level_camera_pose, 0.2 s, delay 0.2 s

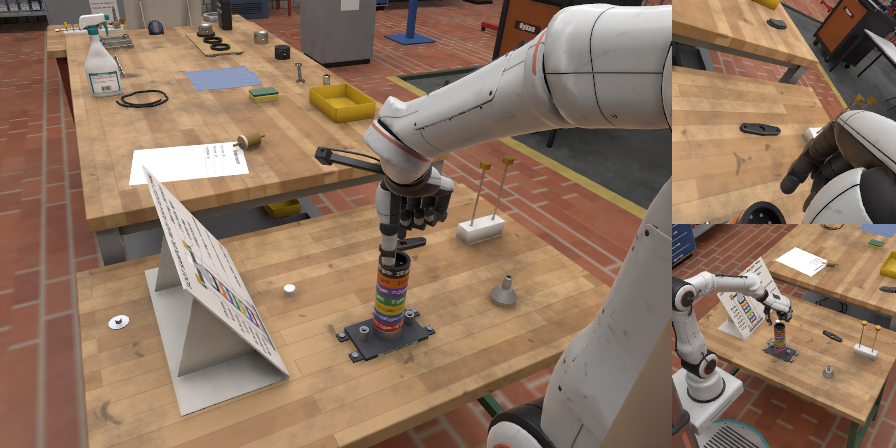R 119 500 708, 0 100 0, 34 0 94, 43, tips 21 22 177, 21 111 178, 9 62 105, -14 57 94, -30 55 84. Base. Camera 725, 2 55 84, 100 -3 0
R530625427500600500534500594043t500500500i500500500m500500500r500500500l500500500 B500500500

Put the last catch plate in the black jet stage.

R530625427500600500534500594052t500491502i500511502r500500499
